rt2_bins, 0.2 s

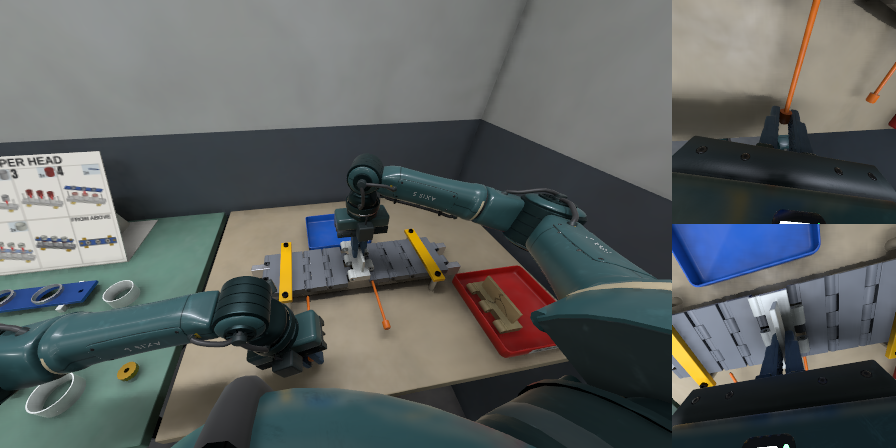R 448 -208 89, 0 0 -100, -18 -98 0, 6. L 272 -42 41, -6 -34 -94, -17 -92 34, 14. Base. Camera 109 -29 493, 72 -26 -64, -34 -94 0

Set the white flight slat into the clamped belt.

0 129 128 127 128 128 128 255 128 128 128 128 128 128 255 128 128 128
